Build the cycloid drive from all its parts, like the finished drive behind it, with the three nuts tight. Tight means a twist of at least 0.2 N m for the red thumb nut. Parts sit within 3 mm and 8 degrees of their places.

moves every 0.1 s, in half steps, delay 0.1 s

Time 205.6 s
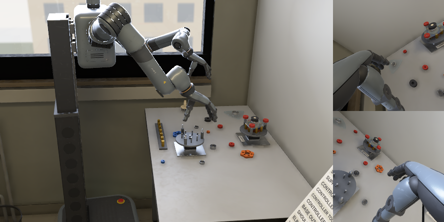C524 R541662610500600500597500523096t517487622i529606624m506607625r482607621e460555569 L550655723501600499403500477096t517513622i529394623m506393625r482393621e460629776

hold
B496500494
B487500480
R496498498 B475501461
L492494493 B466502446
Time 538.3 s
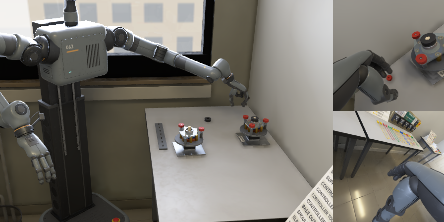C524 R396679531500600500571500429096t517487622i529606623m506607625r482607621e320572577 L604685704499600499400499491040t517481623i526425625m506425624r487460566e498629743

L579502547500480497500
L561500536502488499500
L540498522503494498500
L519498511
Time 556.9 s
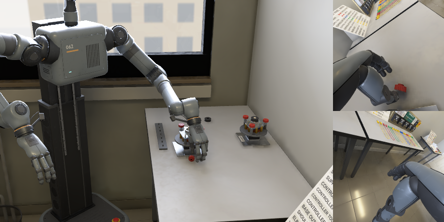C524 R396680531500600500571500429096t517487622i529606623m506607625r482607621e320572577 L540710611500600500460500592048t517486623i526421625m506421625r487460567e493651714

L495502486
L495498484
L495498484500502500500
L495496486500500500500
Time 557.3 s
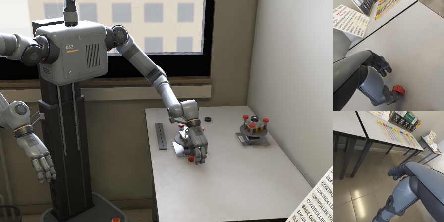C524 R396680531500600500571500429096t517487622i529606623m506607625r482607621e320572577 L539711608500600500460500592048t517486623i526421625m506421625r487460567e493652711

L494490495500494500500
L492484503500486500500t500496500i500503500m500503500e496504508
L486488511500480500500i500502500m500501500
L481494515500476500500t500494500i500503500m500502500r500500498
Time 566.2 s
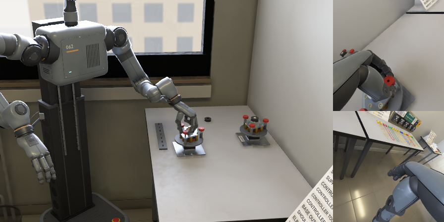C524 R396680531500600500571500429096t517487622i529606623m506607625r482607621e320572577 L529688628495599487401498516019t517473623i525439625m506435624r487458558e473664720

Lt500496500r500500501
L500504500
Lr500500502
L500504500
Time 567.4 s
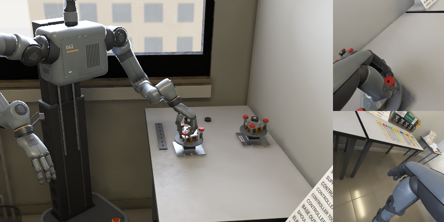C524 R396680531500600500571500429096t517487622i529606623m506607625r482607621e320572577 L528690628495599486401498516021t516474624i525437625m506436625r487458560e473664720

Lt500501500i500499500m500498500
Lt500502500i500498500m500498500
Lt500502500i500498500m500497500
Lt501505500i501493500m500495500r500500501
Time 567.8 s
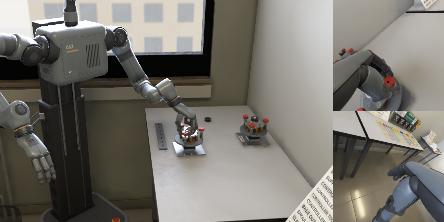C524 R396680531500600500571500429096t517487622i529606623m506607625r482607621e320572577 L528690628495599486401498516025t516476624i525435625m506433625r487458560e473664720

Lt501503500m500495500r500501504
Lr500501505
Lr500501504
Lt500499500r500500503
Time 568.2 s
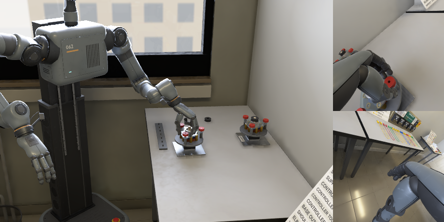C524 R396680531500600500571500429096t517487622i529606623m506607625r482607621e320572577 L528690628495599486401498516034t517479624i526428625m506428625r487459564e472664720

L500500500504500499500
L500500500509498498500r500500501
L499500498512498496500
L499498496515498493500
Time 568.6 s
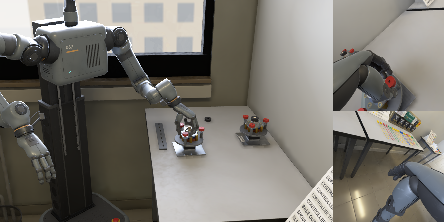C524 R396679531500600500571500429096t517487622i529606623m506607625r482607621e320572577 L528690628496599491401498515033t517478624i526428625m506428625r487459567e473664719

L498498497514498495500
L499498498510498497500
hold
hold
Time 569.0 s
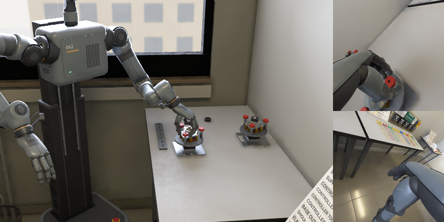C524 R396680531500600500571500429096t517487622i529606623m506607625r482607621e320572577 L528690628500600500401500514033t517478624i526428625m506428625r487459567e475663715

hold
L501500502t500494500i499506500m500505500
L503500500499502498500
Lt500494500i499506500m500505500
L501500502500506500500t500500499i499506500m500505500
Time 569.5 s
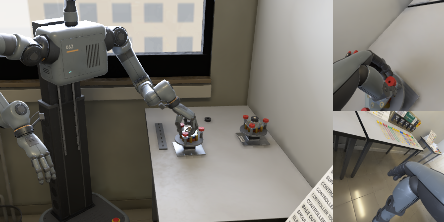C524 R396680531500600500571500429096t517487622i529606623m506607625r482607621e320572577 L529690628500600499401500515025t517474624i525433625m506432625r487459567e475663715

L501500502500518500500i499506500m500505500
L501500502500538500500i500501500m500505500
L498502501500568500500m500505500e528470562
L498500501500594500500t500496499i500505498m500501499
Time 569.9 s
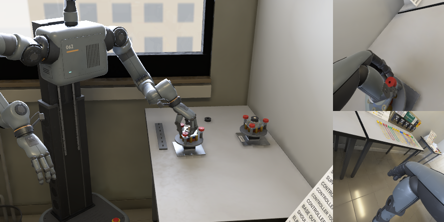C524 R396680531500600500571500429096t517487622i529606623m506607625r482607621e320572577 L529690628500600500406500535022t517475623i525436626m506438625r487459567e477662719

L498500501500606500500t500491499i499509498m500502499r500500498
L498500501498610501500t501486497i499511497m500504497r500500497
L500500503498610501500m500505498r500500497
L500500503498608501500r500500497
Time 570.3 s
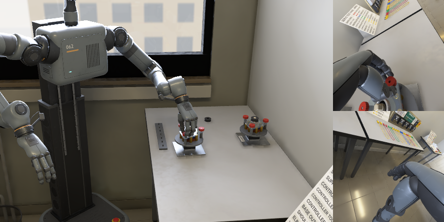C524 R396680531500600500571500429096t517487622i529606623m506607625r482607621e320572577 L528690628501600500458500591020t517473623i525436625m506438624r487459564e487650733

L501500504501608502500i499511497m500505498r500500497e562436482
L501500504501608502500r500500497
L500500503500610503500r500500497
L500500503500610503500
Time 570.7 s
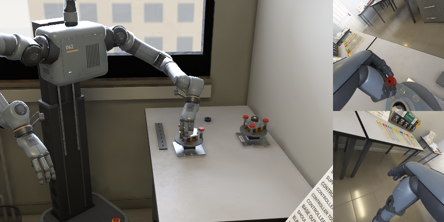C524 R396680531500600500571500429096t517487622i529606623m506607625r482607621e320572578 L528690628501600500535500593020t517473623i525436626m506438624r487459561e500636731

L501500504501610502500r500499497
L502500503500610500500
L502500503500610500500
L502500503503606500500r500499499
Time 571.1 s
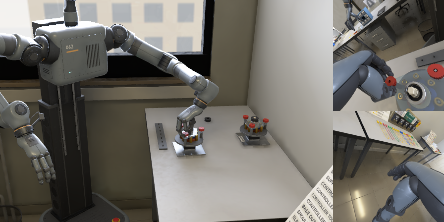C524 R396680531500600500571500429096t517487622i529606623m506607625r482607621e320572578 L528690628500600498592500539020t516473623i525436626m506438624r487458557e507633712

L502498503503590500500
L502498503502568499500t502491498i499508497m500504498e508470445
L502500503502536499500t501497499i500503499m500501499
L502498503502508499500t500501500i500499500m500499500r500501501
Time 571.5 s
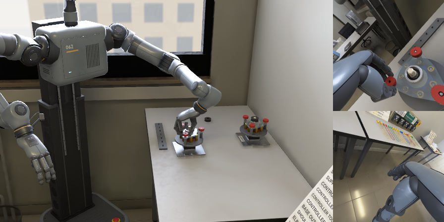C524 R396680531500600500571500429096t517487622i529606623m506607625r482607621e320572577 L528690628500600499598500480020t516473623i525436625m506437624r486458557e509629696

L502498503502484499500i500499500m500499500
L502500503500464500500t500502500i500498500m500498500
L501500502500434500500t500502500i500498500m500498500
L500500500500408500500t500506500i501494500m500494500r500500501e501510583
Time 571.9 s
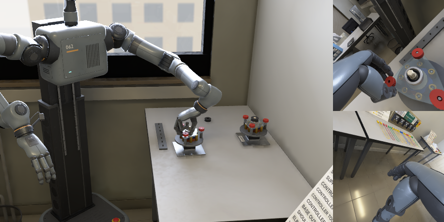C524 R396680531500600500571500429096t517487622i529606623m506607625r482607621e320572577 L528690628500600499600500497025t516475623i525434626m506434625r487459558e510628697

L498500501500396500500t500504500i501493499m500493499r500501505
L498500501498392501500t501502500i500496499m500494499r500501505
L498498501498392501500m500498500r500501506
L499498498498394501500r500500504
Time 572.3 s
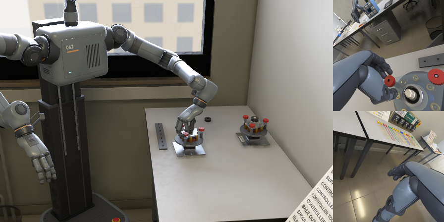C524 R397679531500600500571500429096t517487622i529606623m506607625r482607621e320572577 L529690628501600501575499566035t517479623i526427625m506427624r487460562e508630716

L499498498497394500500r500500503
L496500498497396500500m500501500r500500502e468508573
L496498498496400501500e455536553
L498496497496400501500
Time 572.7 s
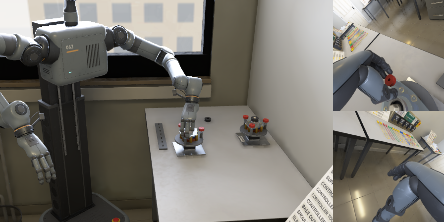C524 R396679531500600500571500429096t517487622i529606623m506607625r482607621e320572577 L529690628501600501509498600035t517479623i526427625m506428624r487460566e503631733

L498498497497396500500e442574510
L498498497497394500500t500499500i500502500m500501500
L498498497497392500500t500498500i500501500
L500498497499392498500t500494499i500503499m500503499r500500498
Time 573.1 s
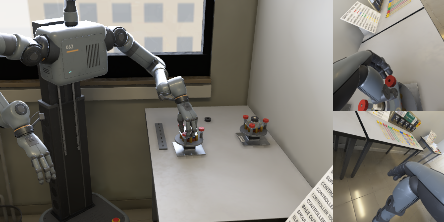C524 R396679531500600500571500429096t517487622i529606623m506607625r482607621e320572577 L529690628499600500439499579034t517479623i526428625m506428624r487460567e491645735

L500498497499392498500t500498500i500501500m500501500r500500501
L500498497499394498500t500498500i500502500m500501500r500499500
L499498498500410497500t500502501i500499501m500500501r500500501
L499498498500434497500t500497500i500504500m500504500e484518434
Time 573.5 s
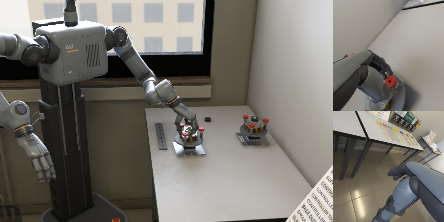C524 R396679531500600500571500429096t517487622i529606623m506607625r482607621e320572577 L529690628499600499401499514029t517476623i526430624m506430624r487459566e481659720

L499498498499460498500t500502500i500505500
Lt500502500i499506500m500505500
L501500502i500505500m500504500
Li500501500m500504500
